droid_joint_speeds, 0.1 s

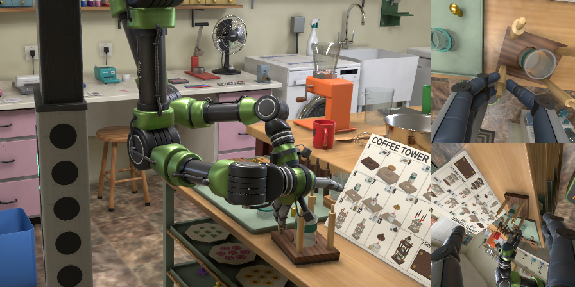R joints 71 -6 104 82 -88 133, 379 -442 226, 57 54 -62, -81 22 -55, 126, tips 0 -75 146, 12 74 147, -12 74 147. L joints -43 14 87 21 -69 141, 441 -161 133, 3 5 -100, 17 -98 -4, 6, tips 0 11 145, 12 -13 147, -12 -10 146. Torso joints 710. Base. Camera -198 -1606 725, 28 92 -27, 96 -29 2

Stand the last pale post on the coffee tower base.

[0.00, 0.00, 0.00, 0.00, 0.00, 0.00, 0.00, 0.000, 0.000, 0.000, 0.000, 0.000, 0.000, 0.000, 0.000, 0.000, 0.00, 0.00, -0.05, 0.01, 0.05, -0.02, 1.00, 0.000, 0.000, 0.000, 0.000, 0.000, 0.000, 0.000, 0.000, 0.000, 0.000, 0.000, 0.000, 0.00]
